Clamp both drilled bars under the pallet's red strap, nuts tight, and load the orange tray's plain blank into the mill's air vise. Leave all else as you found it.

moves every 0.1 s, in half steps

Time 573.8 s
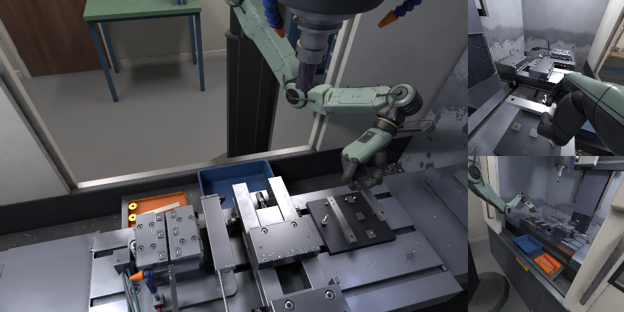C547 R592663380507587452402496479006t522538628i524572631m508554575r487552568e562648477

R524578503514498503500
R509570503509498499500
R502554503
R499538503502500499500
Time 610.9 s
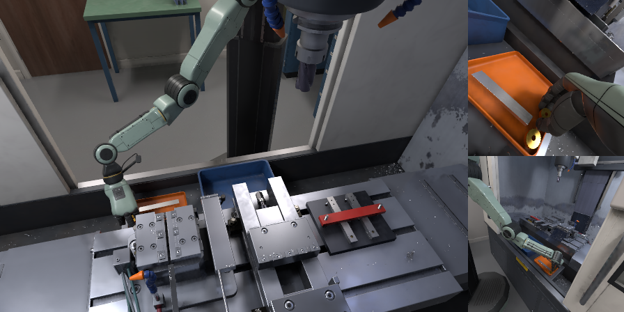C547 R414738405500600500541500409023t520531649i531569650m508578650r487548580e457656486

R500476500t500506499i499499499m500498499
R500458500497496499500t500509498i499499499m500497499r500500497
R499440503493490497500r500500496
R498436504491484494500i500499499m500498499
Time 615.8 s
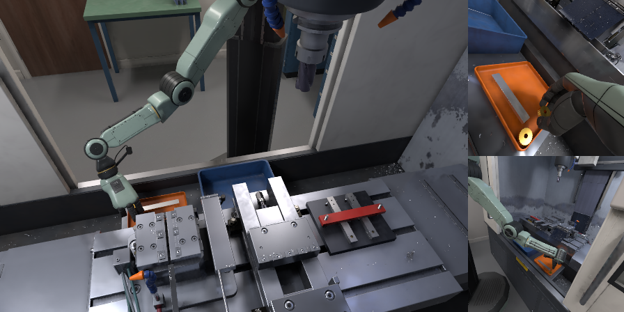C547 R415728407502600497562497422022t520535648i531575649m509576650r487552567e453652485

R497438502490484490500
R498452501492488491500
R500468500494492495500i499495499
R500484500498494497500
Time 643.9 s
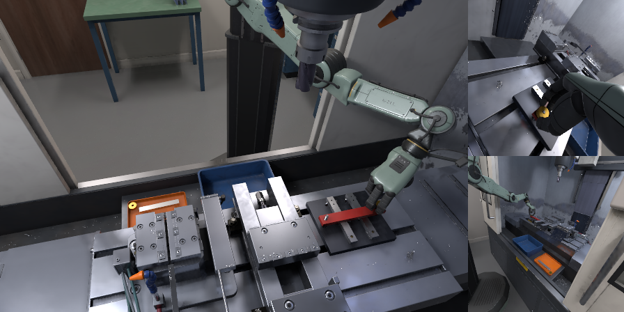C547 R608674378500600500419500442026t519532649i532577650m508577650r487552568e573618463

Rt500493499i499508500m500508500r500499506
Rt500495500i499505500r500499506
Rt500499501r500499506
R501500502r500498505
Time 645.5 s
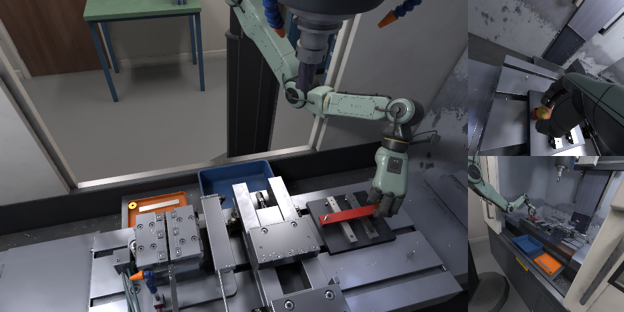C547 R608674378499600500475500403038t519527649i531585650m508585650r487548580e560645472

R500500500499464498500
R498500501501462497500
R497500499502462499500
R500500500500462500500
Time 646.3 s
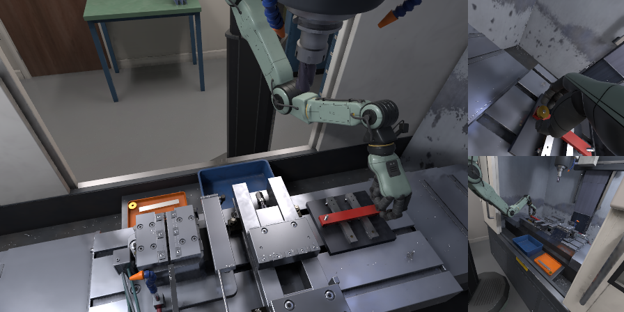C547 R608674378500600500533500406038t519527649i531585650m508585650r487548580e551651471

R498500501500464500500
R500498500500464500500
R500498500502462499500
R499500498502462499500
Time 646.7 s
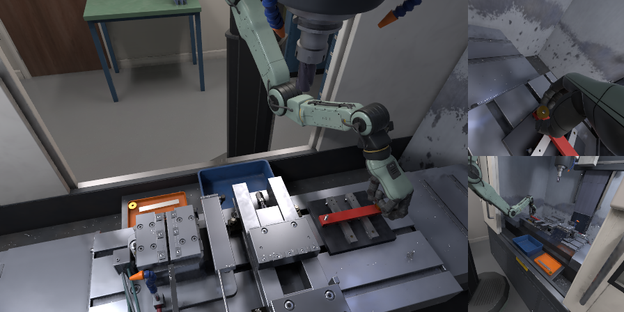C547 R608674378499600500559500419038t519527649i531585650m508585650r487548580e547650468

R499502498502464499500
R499498498501476497500
R500498500499490498500
R501500502500498500500
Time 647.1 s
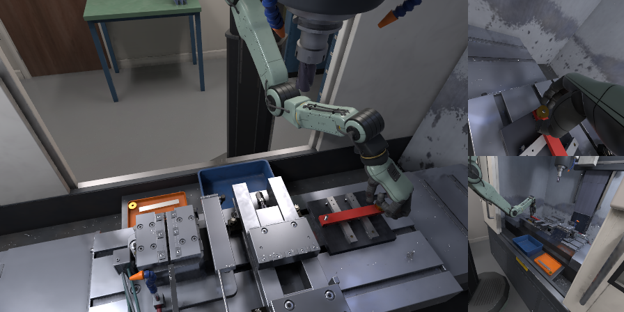C547 R608674377500600499573500432038t519527649i531585650m508585650r487548580e545649466

hold
Rt500502500m500499500
Rt500506500i500497501m500495500
Rt500506500i500496501m500494500
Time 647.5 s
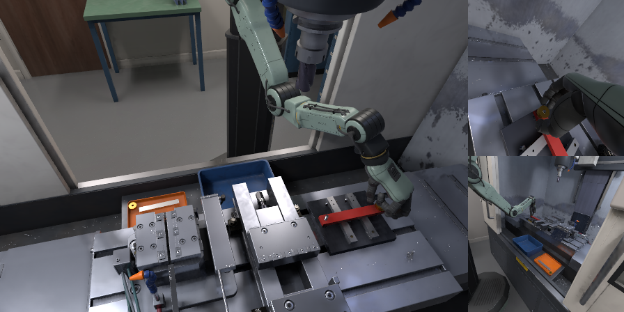C547 R608674378500600500573500431037t519529649i531585650m508584650r487548580e546649465

Rt500506500i500495500m500494500
Rt500505500i500493500m500494500
Rt500500499i500493500m500494500
Ri500494500m500494500
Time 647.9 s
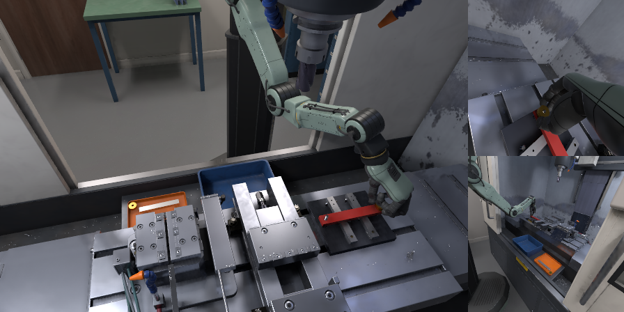C547 R608674378500600500573500431024t519534649i531577651m508576651r487548580e546649465

Rt501511497i499495498m500496498r500500499
R498500501t502524493i498491496m499492495r500500497
Rt504535488i498486494m499487493r500500496
Rt504534488i498484495m499486494
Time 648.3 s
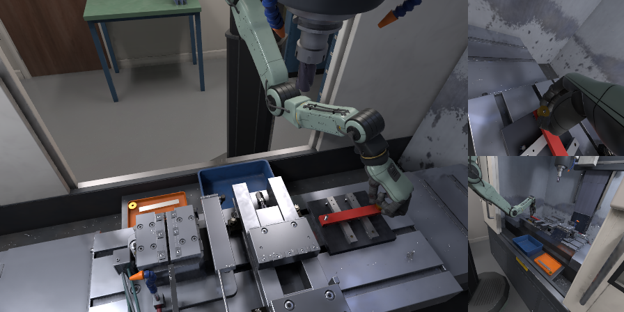C547 R608674378500600500573500431021t520536648i531576650m508575649r487548578e546649466

Rt503532488m499486494r500500497
Ri497484495r500500497
Rr500500497
Rr500501497
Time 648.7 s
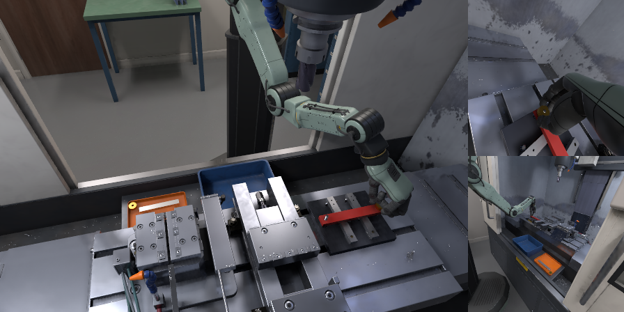C547 R608674378500600500573500431019t519537648i531576650m507575649r487548573e546649466

Rr500501497
R500498500500512500500
R501498502500528500500r500501497
R503498501500536500500
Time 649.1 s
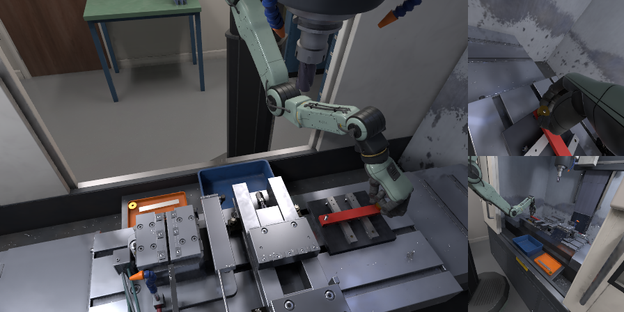C547 R608674378500600500565500424019t518537648i531576650m507575649r487550570e546650467

R503498501500536500500
R501498502498538501500r499502499
R501498502498538501500
R500498500500538500500
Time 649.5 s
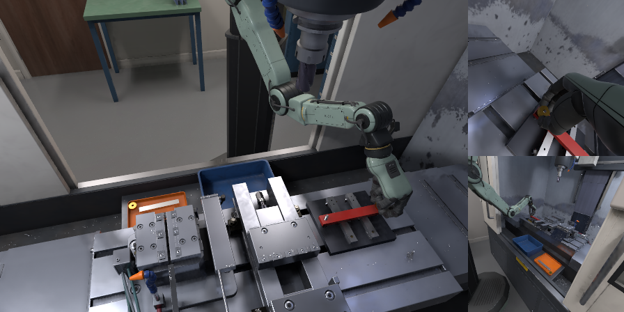C547 R608674378500600500544500410019t518537648i531576650m507575650r486551568e549651470

R500498500500538500500
R500498500498526501500
hold
R500498500501502502500
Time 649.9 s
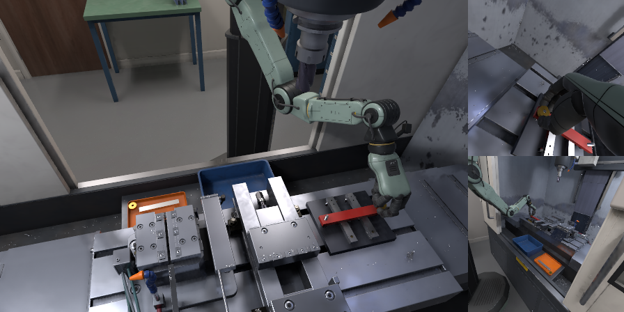C547 R608674378500600499523499403019t518537648i531576650m507575650r486552568e552651472

hold
R500498500500500500500t506531488i497484494
R500498500500512500500
R500498500500528500500
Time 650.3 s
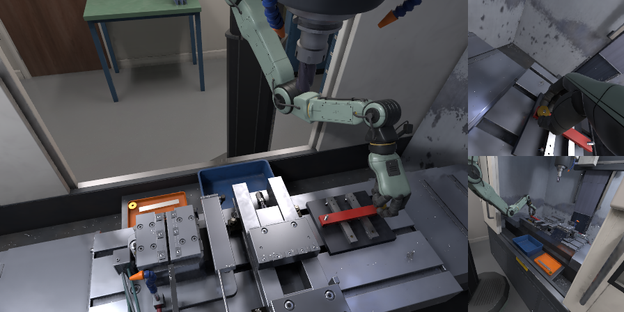C547 R609674378500600500519500402019t518537648i531576650m507575649r486552568e553650472

R500498500500536500500
R500498500500536500500
R499498498500536500500
R499498498498538501500
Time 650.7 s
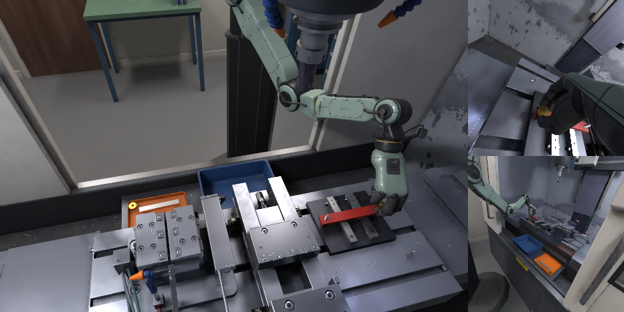C547 R609674378501600500491500400019t518537648i531576650m507575649r486552568e557648472

R500498500498538501500
R499498498501538502500
R499498498501526502500
hold
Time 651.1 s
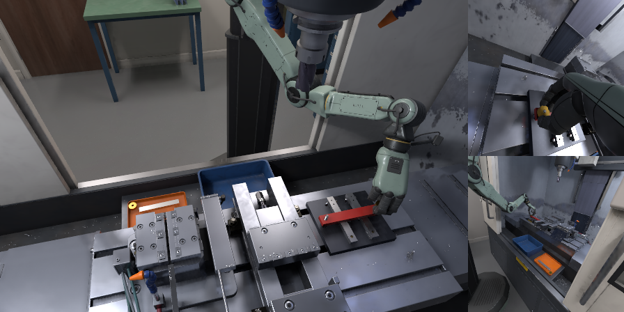C547 R609674378500600500467500406019t518537648i531576650m507575649r486552568e562643471

hold
R499498498500516500500
R499498498500532500500
R499498498500538500500
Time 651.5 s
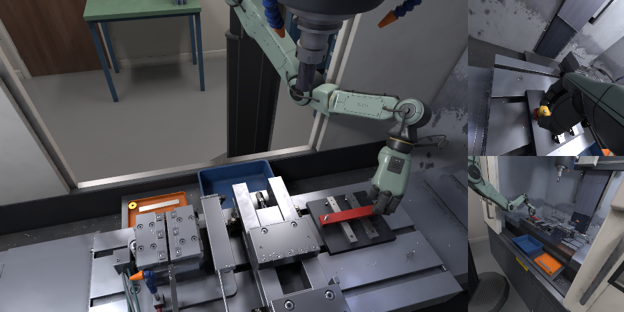C547 R609674378500600500454500411019t518537648i531576650m507575649r486552568e565639470

R499498498500538500500
R497498499500538500500
R497498499500538500500
R499498498501536502500
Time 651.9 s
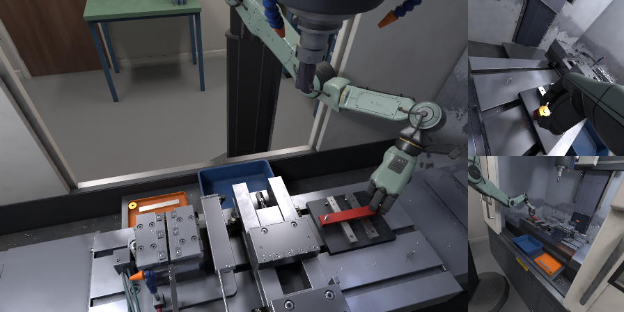C547 R609674378501600500430500429019t519537648i531576650m507575649r486552568e570629467

R499498498501532502500
R497498499500522500500
hold
hold
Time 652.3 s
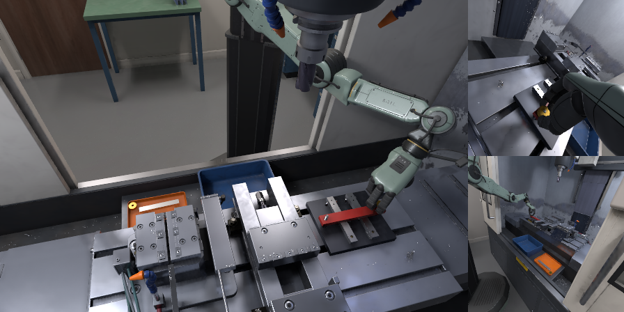C547 R609674378500600500419500441019t518537648i531576650m507575649r486552568e573618464

Rt505529490i498485495m500488495
Rt502513497i499493498m500494498
Rt500499500i499500500m499500500
Ri500501500m500501500
Ri500501500
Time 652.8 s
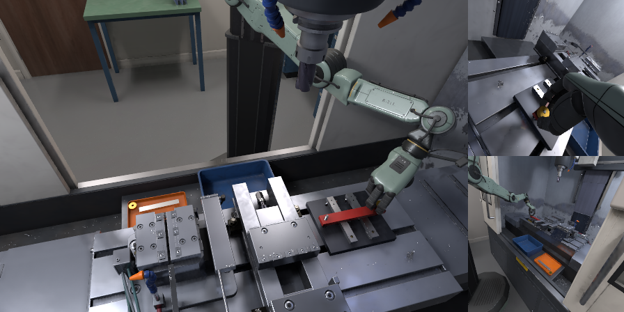C547 R609674378500600500419500441024t518534649i531577650m507576650r486552568e573618463

Rt500501500i500501500m500501500
Rt500500499i500502500m500502500
Rt500496499i500506500m500506500r500499502
Rt501493499i500507500m501508500r500498506
Rt501493500i500505500r500499506
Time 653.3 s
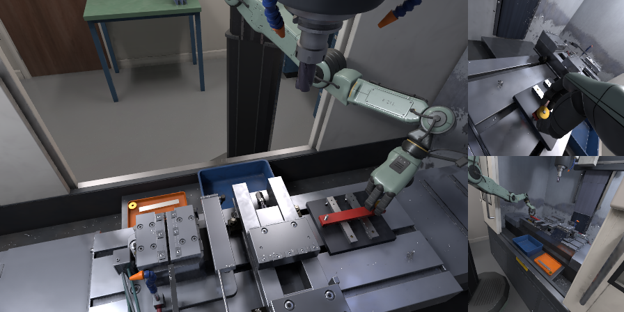C547 R608674378500600500419500441036t519528648i531584650m508583650r486550572e573618463

Rt501497501r501499507
Rr501499506
Rr500498505
R500500500500490500500t500501500r500499503
